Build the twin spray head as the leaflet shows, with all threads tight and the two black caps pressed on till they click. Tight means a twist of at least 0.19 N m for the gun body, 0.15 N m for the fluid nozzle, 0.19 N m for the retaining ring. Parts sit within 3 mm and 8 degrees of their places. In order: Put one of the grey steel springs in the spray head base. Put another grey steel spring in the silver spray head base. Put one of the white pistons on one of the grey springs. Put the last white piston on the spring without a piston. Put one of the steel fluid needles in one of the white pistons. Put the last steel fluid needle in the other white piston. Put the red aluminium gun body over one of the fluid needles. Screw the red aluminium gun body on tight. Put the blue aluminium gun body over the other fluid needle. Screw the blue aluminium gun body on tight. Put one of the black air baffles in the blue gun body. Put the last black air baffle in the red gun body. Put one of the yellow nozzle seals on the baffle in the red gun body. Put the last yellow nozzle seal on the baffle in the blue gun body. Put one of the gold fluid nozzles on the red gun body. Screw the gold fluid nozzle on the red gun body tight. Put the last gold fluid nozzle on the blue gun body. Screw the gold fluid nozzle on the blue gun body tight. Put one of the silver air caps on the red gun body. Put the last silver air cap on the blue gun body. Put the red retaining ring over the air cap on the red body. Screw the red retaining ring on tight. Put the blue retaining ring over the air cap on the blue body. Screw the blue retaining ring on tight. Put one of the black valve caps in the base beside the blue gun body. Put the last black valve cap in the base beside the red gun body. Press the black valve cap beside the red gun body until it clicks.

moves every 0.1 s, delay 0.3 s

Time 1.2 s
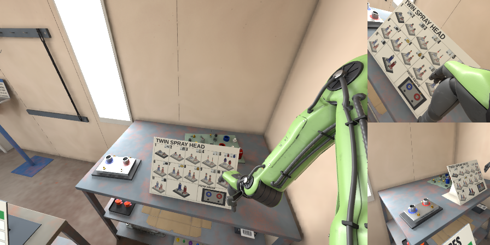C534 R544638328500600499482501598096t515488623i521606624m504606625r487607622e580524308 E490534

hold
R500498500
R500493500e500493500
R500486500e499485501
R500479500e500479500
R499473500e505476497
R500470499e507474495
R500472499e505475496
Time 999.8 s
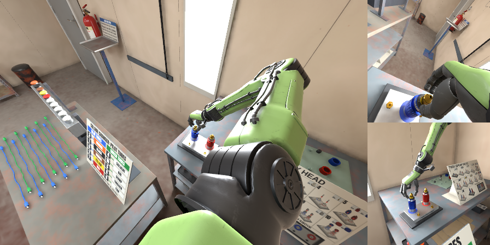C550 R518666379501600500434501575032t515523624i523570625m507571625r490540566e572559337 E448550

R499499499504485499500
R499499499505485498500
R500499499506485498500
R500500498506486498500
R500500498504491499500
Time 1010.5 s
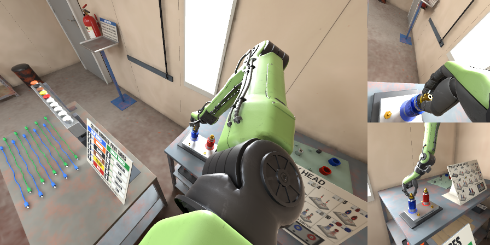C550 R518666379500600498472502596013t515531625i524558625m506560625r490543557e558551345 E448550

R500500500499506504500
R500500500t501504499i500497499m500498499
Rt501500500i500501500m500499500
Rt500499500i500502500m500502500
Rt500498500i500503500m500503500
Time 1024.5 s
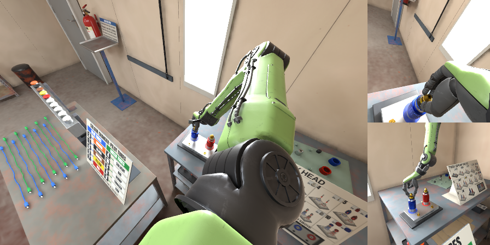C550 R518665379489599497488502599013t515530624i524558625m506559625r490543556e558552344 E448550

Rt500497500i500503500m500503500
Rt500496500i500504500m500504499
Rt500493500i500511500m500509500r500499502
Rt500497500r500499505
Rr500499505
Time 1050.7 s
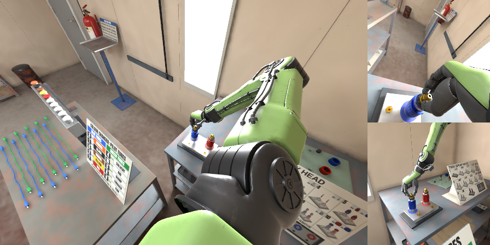C550 R518665379498600498450501586013t515532624i524559625m506560625r490542556e570558338 E448550

R501500500500516506500
R502500500499515508500
R502500500499515508500
R501499500499512507500
hold
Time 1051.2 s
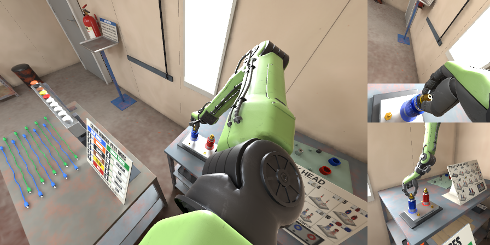C550 R518665379497600497476502597013t514531624i524558625m506560625r490542556e557552345 E448550

Rt502505499i499497499m500499499
R500500500t501500500i500501500m500499500
Rt500499500i500502500m500501500
R500500499t500498500i500503500m500503500
Rt500497500i500504500m500505500
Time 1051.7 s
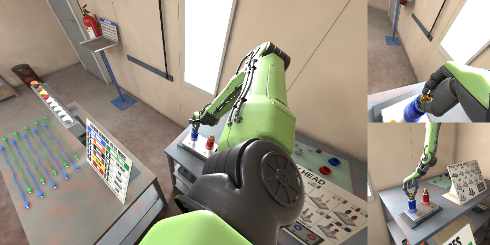C550 R518665379488599497491502600013t514531624i524558625m506560625r490542556e558552344 E448550

Rt500493500i500510500m500508500r500499502
Rt500495500r500499505
Rm500505500r500499505
Rt501500500r500499506
Rt501500500r500499505
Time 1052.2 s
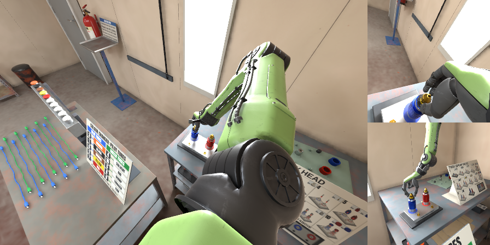C550 R518665379488599497491502600027t514525624i524567625m506567625r490542557e558552344 E448550

R499500500500497498500r500499504
R499500500501491495500r500500502
R498500500501487492500r500500501
R498500500502485491500
R498500500501484492500
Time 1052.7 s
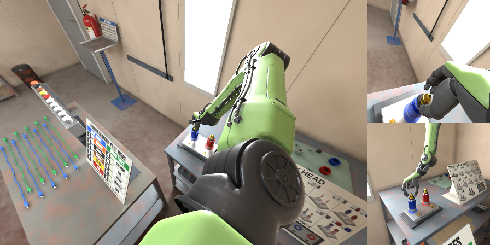C550 R518665379490599497488502599032t515523624i524570625m506570625r490540565e558552344 E448550

R499499500499484496500
R501499500499485500500
R502499499500485504500
R501500499501485505500
R500501499502484502500
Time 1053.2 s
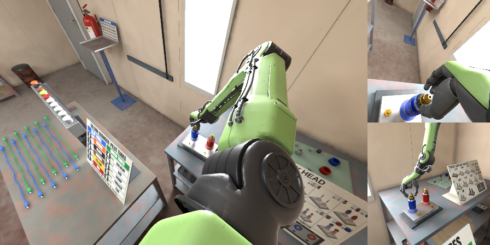C550 R518665379502600497462504592032t515523624i524570625m506570625r490540566e559552344 E448550

R499501500502484498500
R498501500501485498500
R498500500501485499500
R499499499500485500500
R501499499501485500500
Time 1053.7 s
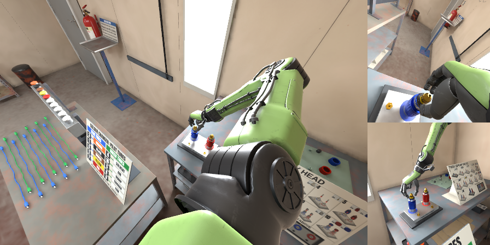C550 R518666379500600499440501580032t515523624i524570625m506570625r490540566e571559337 E448550

R500499499502485500500
R499500499504485499500
R499499499505484498500
R500499499505484498500
R500499499505485498500
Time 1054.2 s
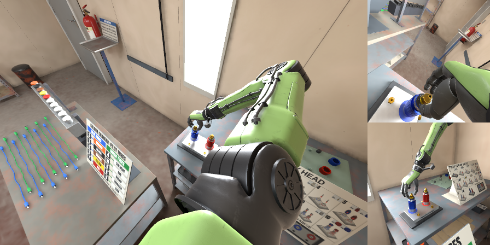C550 R518666379501600502419500558032t515523624i524570625m506570625r490540566e573560336 E448550

R500500499505489499500
R500500499503494499500
hold
hold
R499500500
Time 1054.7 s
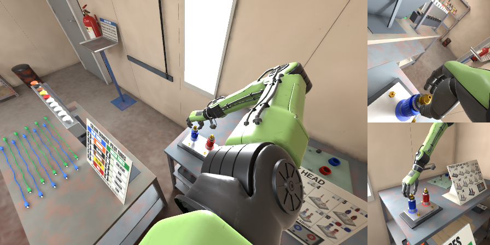C550 R518665379502599511407498537032t515523624i524570625m506570625r490540566e574561335 E448550

hold
R500502500
R500503500
hold
hold
hold
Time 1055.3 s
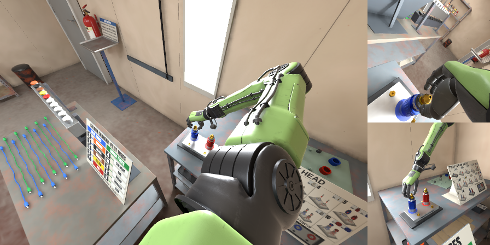C550 R518665379503599511407498536032t515523624i524570625m506570625r490540566e574561335 E448550

Rt500505500i500495500m500496500
hold
Ri500495500m500496500
Rt500504500i500495500m500496500
Rt500504500i500495500m500496500
Rt500499500i500495500m500496500
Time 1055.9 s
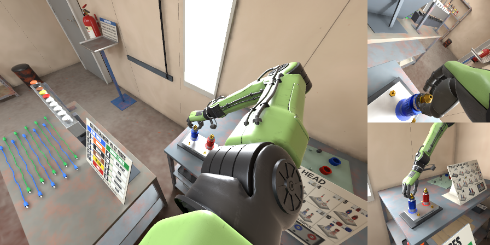C550 R518665379503599511407498536024t515528624i524566625m506567625r490540566e574561335 E448550

Ri500494500m500496501
Ri500494500m500496501
Rm500495500
Ri499500499m500494499
Rt500502500i499497499m500499499
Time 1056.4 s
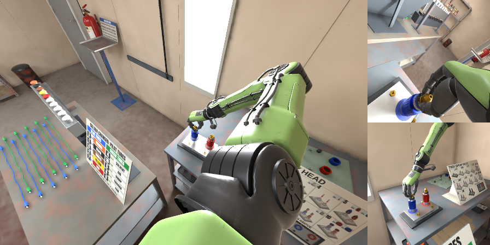C550 R518665379503599511407498536017t515528624i524559626m506561626r490540566e574561335 E448550

Rt500506499i499495499m500498499r500500499
R500500500499502501500t501510498i499493499m500496498r500500497
R501500500497508501500t501507498i499494498
R501500501495513502500t501507498r500500497
R500500501494515502500r500500497
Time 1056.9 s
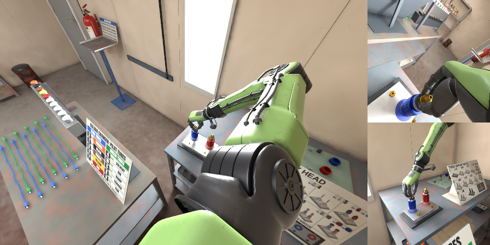C550 R518665378503599511407498536014t515528624i524556626m506559626r490540565e574561335 E448550

R500501500494516502500t501508498m500495498
R501501500495516501500t501509498r500500497
R500501500497515501500t502509498i498494498
R500501500499515500500r500501497
R500500499500516500500
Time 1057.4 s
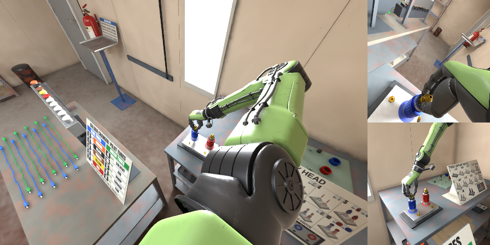C550 R518665379501600502418500558013t514529624i524555626m506558625r490540560e573560336 E448550

R501500500500516500500t502510498
R501500500499515501500r500501499
R502500500498515502500
R502499500498516502500
R501499500498516498500t502509498r500501499
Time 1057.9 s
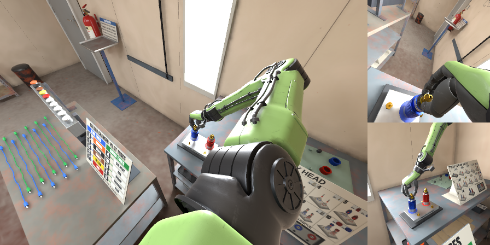C550 R518665379500600500437500578013t515529624i524556626m506558625r490541557e572559337 E448550

R500500499499515495500
R499501499500515496500t501508498i498491497
R499500499501516500500
R501500499500516505500
R502500499499515508500
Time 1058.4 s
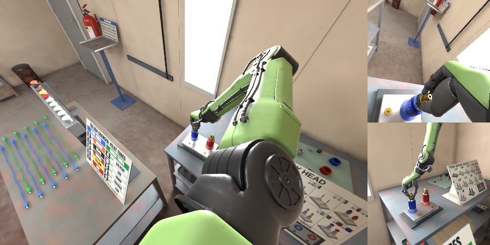C550 R518665379502600497461503592013t516530624i524557626m506559626r490543556e564553342 E448550

R502500499498515509500
R502500499499513508500
R501500498499507504500
Rt501505499i499496499m500497499
Rt500501500i500499500m500499500
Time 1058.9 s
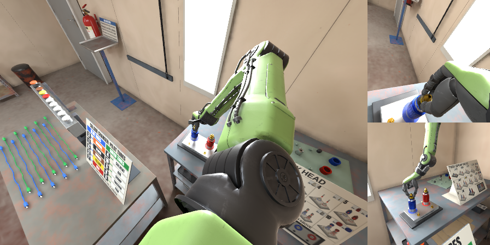C550 R518665379490599497488502599013t515529624i524556626m506559625r490543556e557552344 E448550

Rt500499500i500501500m500501500
Rt500497500i500502500m500502500
Rt500496500i499503500m500503500
R500500500500500500500t500494500i500508499m500507500r500499502
R500499500t500494500i501516499m500511499r500499505
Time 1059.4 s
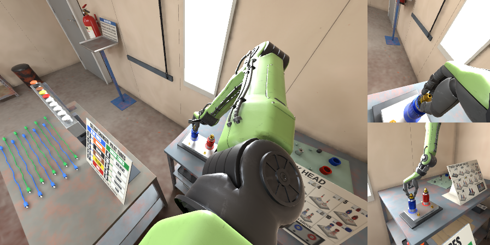C550 R518665379488599497492502600016t515528624i525558627m506560626r490543556e558552345 E448550

Rt500498500i499512499m500508499r500499505
Ri499505500m500503500r500499506
Ri499499500r500499505
R499500500500498499500t500501500i500498500r500499504
R499500500501492495500
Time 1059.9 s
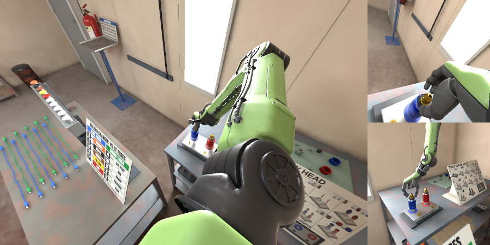C550 R518665379488599497491502600035t515522624i524572625m506571625r490541561e558552344 E448550

R498500500501487492500r500500501
R498500499501484491500r500500501
R499500499501484492500
R500500500500485495500
R501499500499485499500
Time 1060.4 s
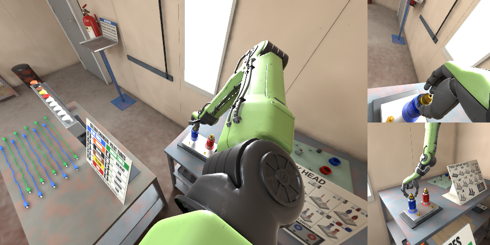C550 R518665379495600497479502598032t515523624i524571626m506571626r490540565e557552345 E448550

R501499500500485504500
R501500499501484505500
R499501499502484502500
R498500500502485499500
R498500500501485498500
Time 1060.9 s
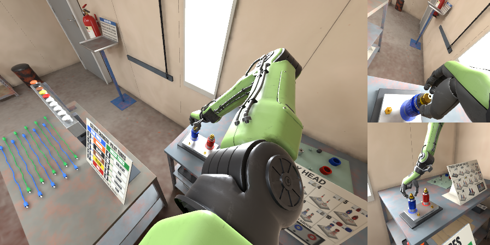C550 R518665379500600497455503589032t515523624i524571626m506571626r490540566e566555341 E448550

R499501500501484498500
R500500500500485500500
R501499500500485501500
R501499499502485500500
R500500499504485499500
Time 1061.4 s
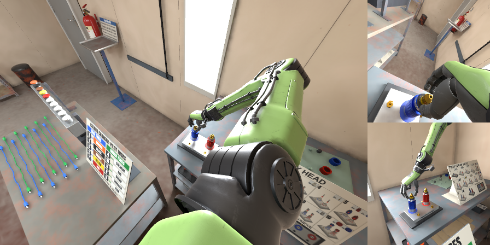C550 R518666379501600500430501571032t515523624i524571626m506571626r490540566e572559337 E448550

R499499498505485498500
R499499498505485498500
R499499498505485498500
R500500499505487498500
R500500500503492499500
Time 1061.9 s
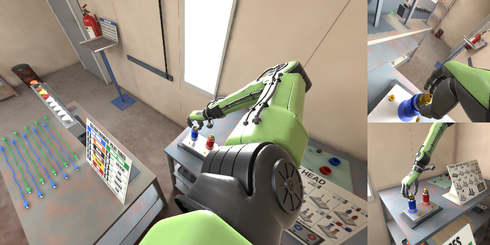C550 R518665379502600505413499550032t515523624i524571626m506571626r490540566e574561335 E448550

hold
hold
hold
Rt500505500i500494500m500494500
hold
Rt500505500i500494500m500494500
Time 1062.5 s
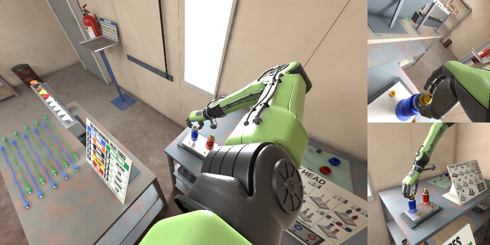C550 R518665379502599511407498536032t515523624i524571626m506571626r490540566e574561335 E448550

Rt500505500i500494500m500494500
Rt500504500i500494500m500494500
Rt500499500i500494500m500494500
Ri500494500m500494500
Rt500503499i500498499m500498499
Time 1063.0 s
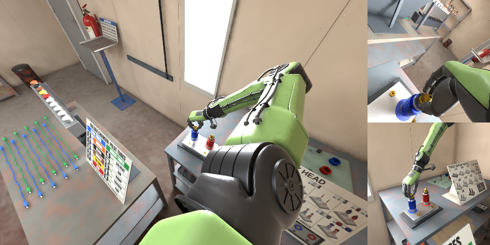C550 R518665379503599511407498536018t515529625i524562626m506562626r490540566e574561335 E448550

Rt500509498i499498499m500497498r500500499
Rt501514497i499497498m499496497r500500497
hold
Ri499495498m500494497r500500497
R499500500499502500500r500500497
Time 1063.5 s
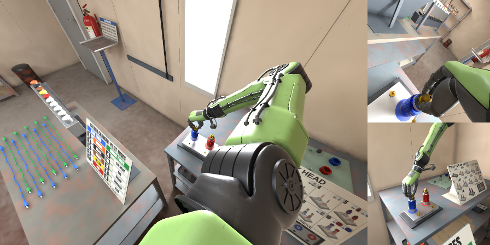C550 R518665379503599511407498536014t515529624i524558626m507559626r490540566e574561335 E448550

R499500500497508501500r500500497
R499500500495513502500r500500497
R500500500494515502500
R500501500495516502500r500501497
R500501501495516502500
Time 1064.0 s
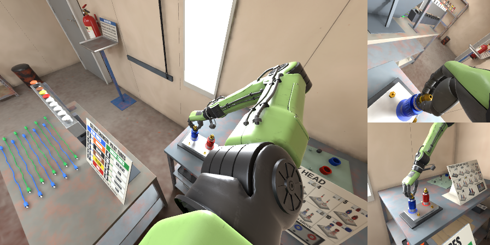C550 R518665379503600509409499540013t515530625i524558625m507559625r490540561e574561335 E448550

R500501501496516501500
R500501500498515500500t503511497m499494498r500501499
R500501500500515499500
R500500499500515500500
R500500499500516501500t504511497r499501499
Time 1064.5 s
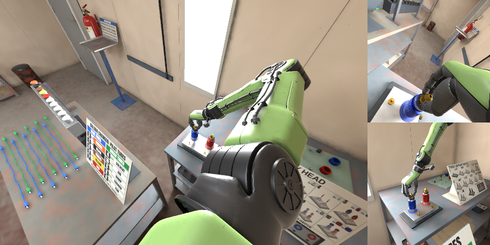C550 R518665379501600499425501566013t514530624i524557625m507559625r490541557e572560336 E448550

R500499500499516503500
R501499500498515502500
R500498500498515498500
R499499500499516495500
R498500500500516497500
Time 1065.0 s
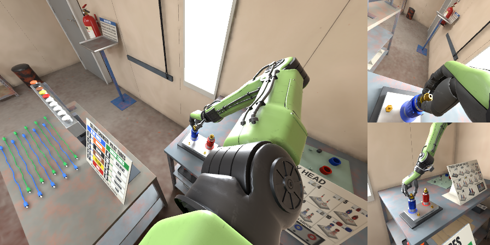C550 R518665379499600499444500583013t514531624i524558625m506559625r489543556e571559337 E448550

R498500500501515501500
R500500499500515505500
R501500499499515508500
R501500500499515509500
R501499500499513508500
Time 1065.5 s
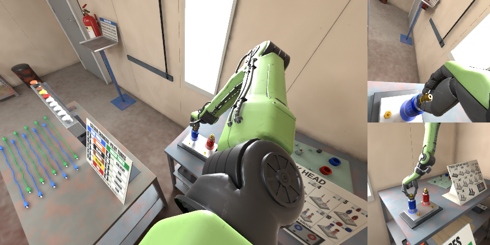C550 R518665379500600498471502596013t515531624i524558625m506559625r489543556e558552344 E448550

R500499500499508504500
Rt502507499i499497500m500497499
Rt500501500i500499500m500499500
Rt500499500i500501500m500501500
Rt500498500i500503500m500503500
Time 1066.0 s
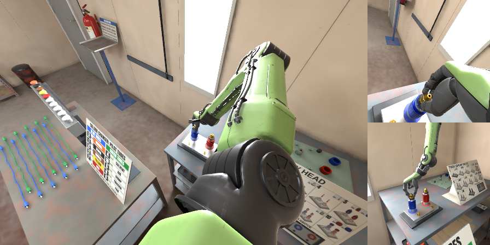C550 R518665379488599497491502600013t515531624i524558625m506559625r489543556e558552344 E448550

Rt500497500i500504500m500504500
Rt500494500i500508500m500508500r500499502
Ri500509500m500509500r500499505
Rt501497500r501497506
Rm500503500r501498506
